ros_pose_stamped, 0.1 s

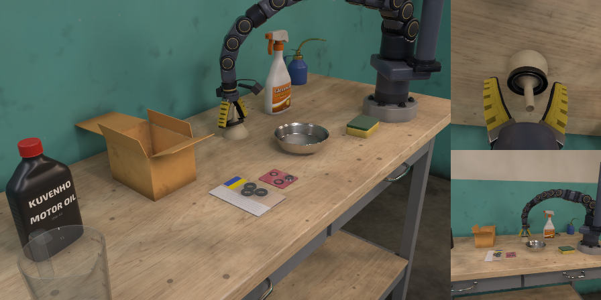R 507 98 45, -6 6 -100, 66 75 0, 71. Camera 542 1312 536, -1 -90 -44, -100 3 -4
pose: {position: {x: 0.5075, y: 0.0981, z: 0.0453}, orientation: {x: -0.350, y: -0.936, z: -0.016, w: 0.038}}
gripper: {position: 0.0712}

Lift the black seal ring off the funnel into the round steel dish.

pose: {position: {x: 0.5075, y: 0.0981, z: 0.0383}, orientation: {x: -0.350, y: -0.936, z: -0.016, w: 0.038}}
gripper: {position: 0.0701}
